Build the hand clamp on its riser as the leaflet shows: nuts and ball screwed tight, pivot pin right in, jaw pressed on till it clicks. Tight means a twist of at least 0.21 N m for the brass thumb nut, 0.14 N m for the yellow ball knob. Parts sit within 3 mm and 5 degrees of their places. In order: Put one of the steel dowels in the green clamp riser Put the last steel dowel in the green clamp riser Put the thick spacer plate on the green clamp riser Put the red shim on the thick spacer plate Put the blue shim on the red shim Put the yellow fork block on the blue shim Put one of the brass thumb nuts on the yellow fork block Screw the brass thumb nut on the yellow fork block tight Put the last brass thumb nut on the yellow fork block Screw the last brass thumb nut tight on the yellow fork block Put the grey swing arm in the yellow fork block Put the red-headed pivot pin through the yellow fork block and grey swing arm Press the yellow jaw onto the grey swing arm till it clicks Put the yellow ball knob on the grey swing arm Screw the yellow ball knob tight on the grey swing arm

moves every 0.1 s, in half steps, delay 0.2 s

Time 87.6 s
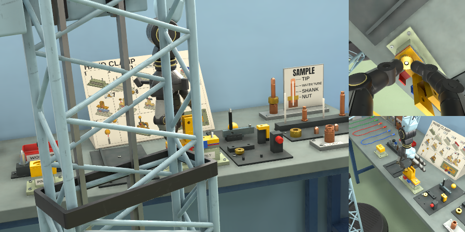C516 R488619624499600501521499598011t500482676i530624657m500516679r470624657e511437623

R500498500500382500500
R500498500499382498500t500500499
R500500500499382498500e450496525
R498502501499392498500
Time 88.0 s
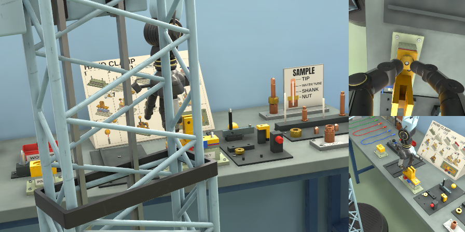C516 R488618624499600501450499586010t500482676i530625657m500515678r470624657e500435629

R500508500500430500500
R500514500500480500500
R501512497500544500500
R501508497499592498500
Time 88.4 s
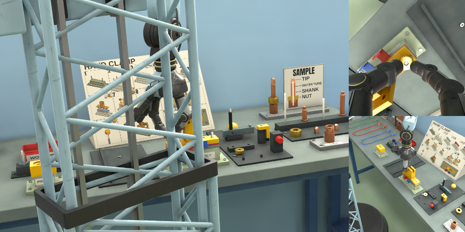C516 R488619624499600500415499552010t500482675i530624657m500515677r470624657e495436632

R502508499498616501500t500500501
R502508499500622500500e552512479
R502508499500624500500e560514472
R501508497500622500500m500501502e563516470
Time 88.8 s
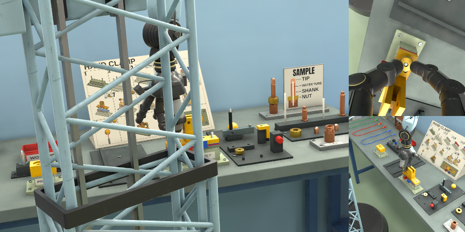C516 R488619624499600501466499594010t500482676i530625657m500515677r470624657e502436629

R501508497498622501500e570520465
R501508497498614501500e572522461
R501502497500576500500e550512471
R501496497500526500500
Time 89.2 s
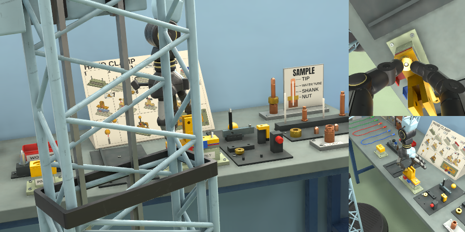C516 R488619624500600501545499589010t500482676i530625657m500516678r470624657e514438622

R500496500500462500500
R498496501498412501500
R497498499498386501500m500499500
R500498500500382500500m500499499e444490531
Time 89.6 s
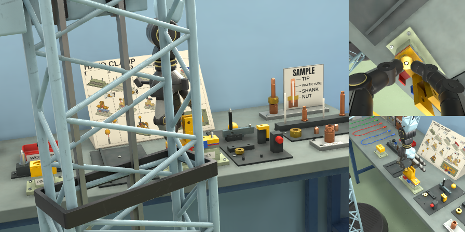C516 R488619624499600501531499595011t500482676i530625657m500516679r470624657e511437624

R502498499500384500500
R502498499500384500500
R498500501499382498500
R498500501499390498500e456498519
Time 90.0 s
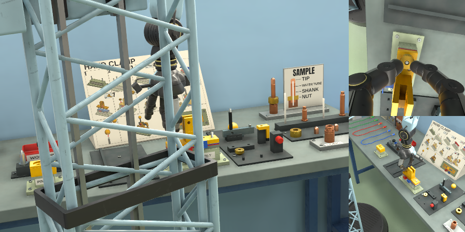C516 R488618624498600500450499587010t500482676i530625657m500515678r470624657e500435629

R500500500499430498500
R502500499500472500500
hold
hold
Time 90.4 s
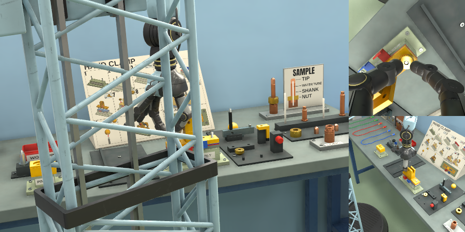C516 R488618624499600499413499549010t500482676i530625657m500515678r470624657e494435632

R499508498
R499514498500510500500
R499514498500548500500
R502510499500590500500
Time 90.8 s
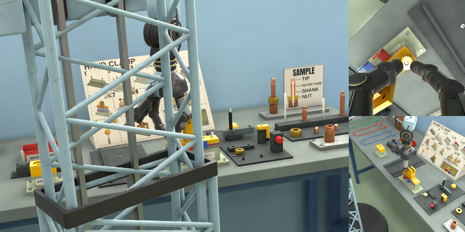C516 R488619624499600500415499553010t500482676i530625657m500515677r470624657e495436632

R502508499500614500500t500501499
R501508497500620500500
R499508498500620500500m500500502e555514475
R501508497500620500500e563518470
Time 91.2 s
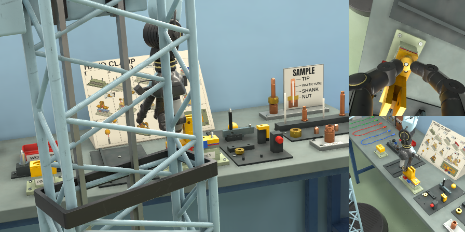C516 R488619624499600501467499594010t500482676i530625657m500516677r470624657e502436629

R501508497498620501500e570520465
R501508497498614501500e572522461
R501502497498576501500e548512472
R501494497500524500500
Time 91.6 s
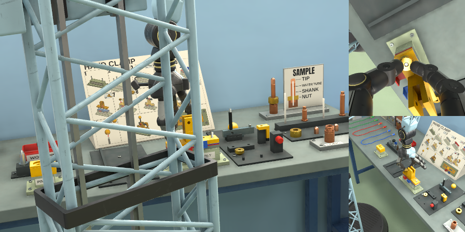C516 R488619624500600501546499589010t500482675i530625657m500515678r470624657e515438622

R499496498500460500500
R497496499498410501500
R498498501498386501500m500500499
R500498500500382500500
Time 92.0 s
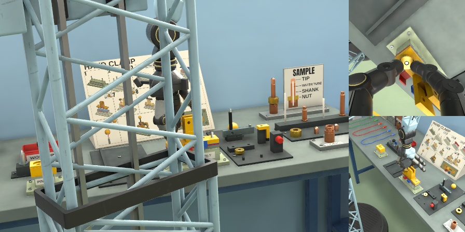C516 R488619624500600501531499595010t500482675i530625657m500516679r470624657e511437623

R502500499500382500500
R502500499500382500500
R498500501499382498500e453496523
R498502501499390498500
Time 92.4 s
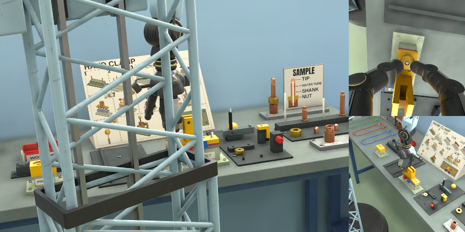C516 R488618624498600500450499586010t500482675i530625657m500516678r470624657e500435629

R499508498499430498500
R499514498500480500500
R501512497500544500500
R502508499500592500500
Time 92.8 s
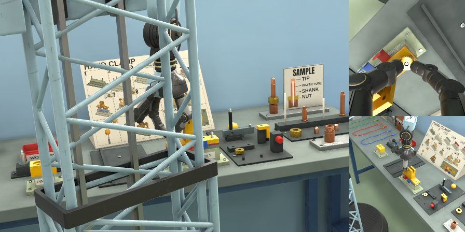C516 R488619624499600500413499550010t500482675i530625657m500515677r470624657e495436632

R502508499500618500500
R502508499500622500500t500500501
R502508499500622500500m500500502
R502508499500622500500e562516471
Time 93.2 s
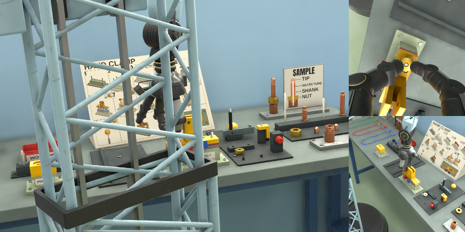C516 R488619624499600501466499594010t500483675i530625657m500516677r470624657e502436629

R501508497498622501500e571520464
R501506497498614501500
R501502497498576501500
R501496497500526500500t500499500
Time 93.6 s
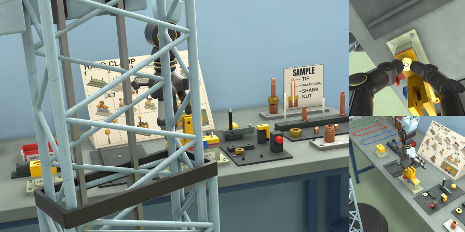C516 R488619624500600501545499589010t500483676i530625657m500516678r470624657e514438622

R501496497500462500500m500500501
R502496499500414500500
R498498501500388500500m500500499
R498500501500382500500e438490533
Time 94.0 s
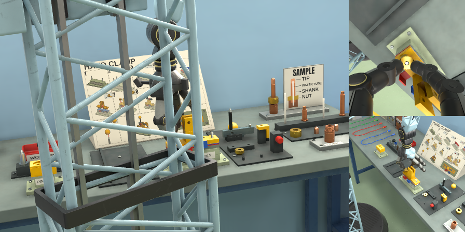C516 R488619624499600501521499598011t500482676i530625657m500516679r470624657e511437623

R499500498500382500500e445492528
R502498499499382498500e448494526
R500498500499382498500
R500502500499390498500
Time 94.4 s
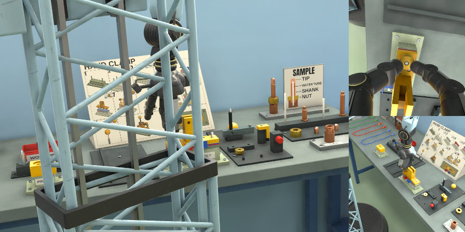C516 R488619624498600501450499586011t500482676i530625657m500516678r470624657e501435629

R499510498499430498500
R499514498500480500500
R499512498500544500500
R501508497500592500500t500501500m500500501
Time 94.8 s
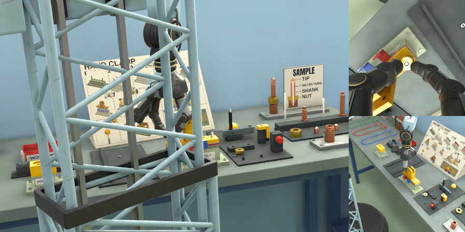C516 R488620624499600500415499552011t500482676i530625657m500515677r470624657e495436632

R502508499500618500500e544512481
R502508499498622501500e553512476
R502508499498622501500e558514473
R501508497500624500500e563518470
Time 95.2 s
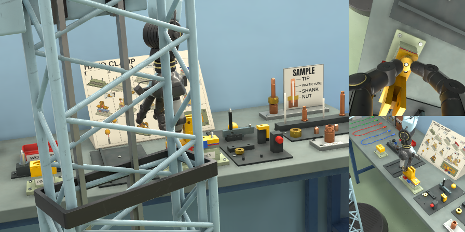C516 R488619624499600501476499597011t500482676i530625657m500516677r470624657e502436628

R501508497500624500500m500499502e571522464
R501506497498614501500e573524458
R501500497498576501500
R501496497498526501500
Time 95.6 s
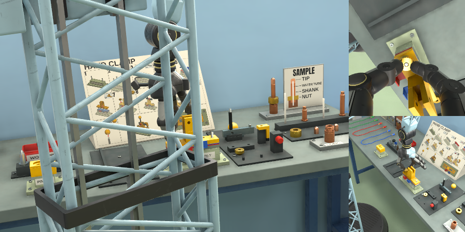C516 R488619624500600502545499589011t500482676i530625657m500516678r470624657e515439622

R499496498500462500500
R497498499500412500500
R499498498500386500500m500500499
R500498500498382501500
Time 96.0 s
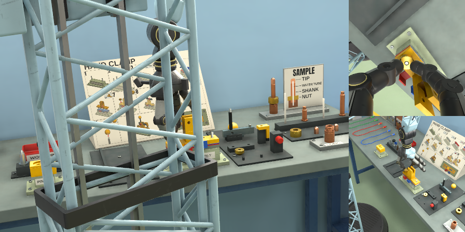C516 R488619624500600502531499595010t500482676i530625657m500515679r470624657e512437623

R500500500498384501500
R500500500499384498500
R500500500501382497500e455496522
R500500500500390500500
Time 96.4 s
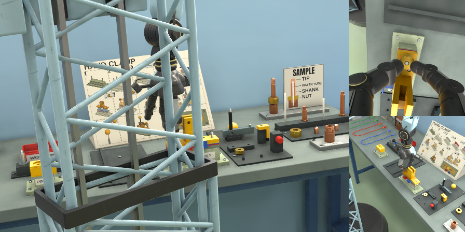C516 R488619624499600500441499581010t500482676i530625657m500516678r470624657e500435629

R502500499500430500500
R500500500500472500500
hold
hold
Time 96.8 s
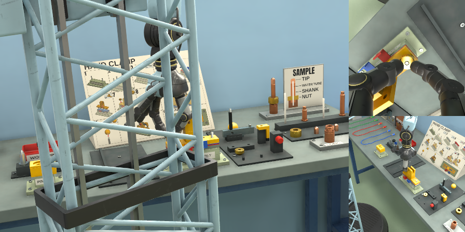C516 R488619624498600500413499549010t500482676i530625657m500516678r470624657e496435631

hold
R502508499
R501514497499508498500
R499512498499548498500
R501510497500590500500
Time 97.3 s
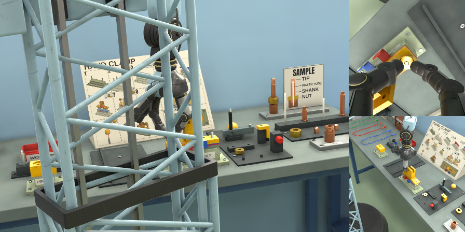C516 R488619624499600500413499550010t500482676i530625657m500516678r470624657e495436632

R502508499500616500500
R501508497500620500500e554514478
R499510498500620500500
R501508497500620500500
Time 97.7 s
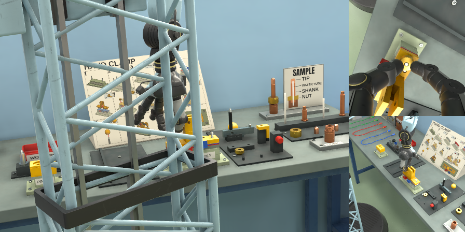C516 R488620624499600501467499594010t500483676i530625657m500516677r470624657e502436629

R501508497499620503500
R501508497499614503500t500499500e575524457
R501500497498574501500m500499502e553514467
R499494498500524500500
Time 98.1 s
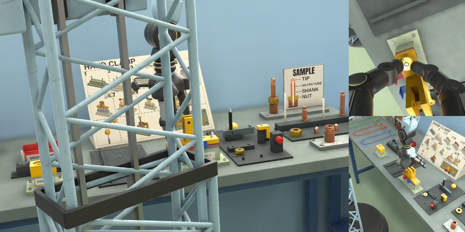C516 R488620624500600502546499589010t500482676i530625657m500516677r470624657e515439621

R498496501500460500500
R498498501500412500500
R498498501500386500500m500500499
R499498498498382501500t500501500
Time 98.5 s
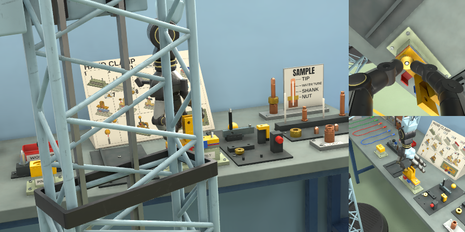C516 R488619624499600502540499591010t500482676i530625657m500515679r470624657e513437623

R501498497497382499500
R500500500499382498500
R498500501500382500500m500499499e455498522
R502502499500390500500
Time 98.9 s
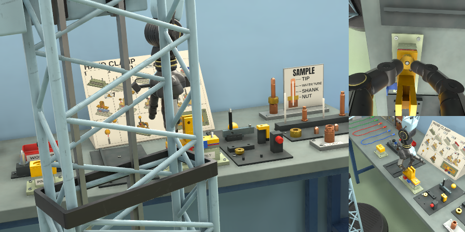C516 R488619624499600500450499587011t500482676i530625657m500516679r470624657e500435629

R502506499500430500500
R499514498499480498500
R499512498499544498500
R501510497499592498500m500503502e536514487
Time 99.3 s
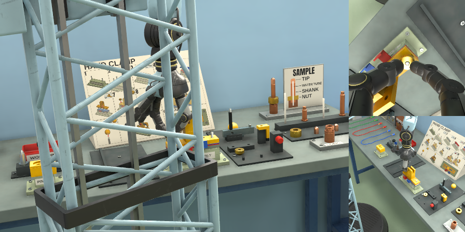C516 R488619624498600500413499549008t500483676i530625657m500514677r470624657e495436632

R502510499500618500500m500504503e552514479
R504510498500622500500t500499500m500504504e556516477
R502510499500624500500m500504504
R501510497500624500500m500505504
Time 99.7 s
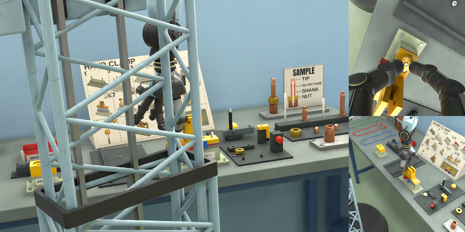C516 R488619624499600501465499594007t500483676i530625657m500513676r470624657e503436628

R501510497498624501500m500506504
R501510497498614501500e574526460
R501504497498576501500m500507505e552516470
R501498497498526501500
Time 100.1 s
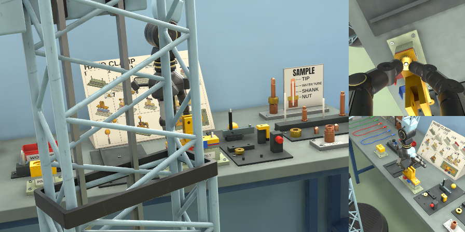C516 R488619624500600501537499593008t500482676i530625657m500513677r470624657e515438621

R500498500500462500500m500508504
R500500500500414500500
R500502500500388500500m500505501
R499500498498384501500m500497498e435488535
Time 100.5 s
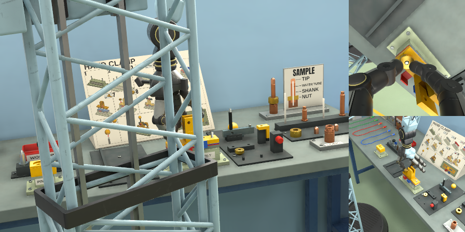C516 R488619624500600502540499592013t500482676i530625657m500518680r470624657e513437623

R499498498499382498500
R500498500499382498500m500496498
R500500500499382498500
R500502500500392500500
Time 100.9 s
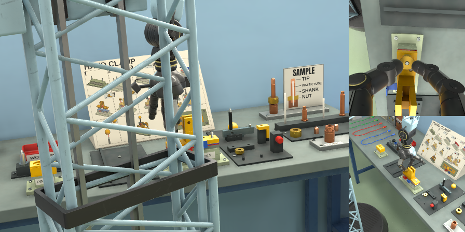C516 R488619624499600501459499591012t500482676i530625657m500517679r470624657e501435629

R499508498500430500500
R499514498500480500500
R499512498499544498500e517514498
R502508499499592498500t500501500e536512487
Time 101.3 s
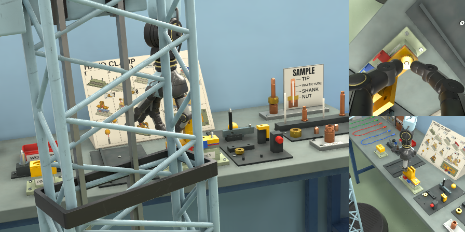C516 R488620624498600500413499549011t500482676i530625657m500516678r470624657e495436632

R502508499500618500500e547512481
R502508499500622500500e551514477
R502508499500622500500
R502508499500622500500
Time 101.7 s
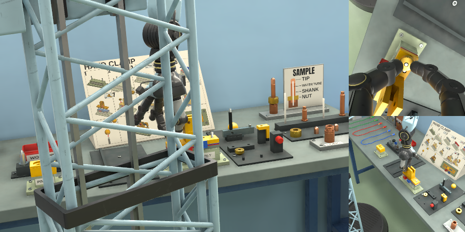C516 R488620624499600501466499594010t500482676i530625657m500515677r470624657e503437628

R501508497500622500500
R501506497499616503500m500501502e576524456
R501500497499576503500
R501494497498526501500
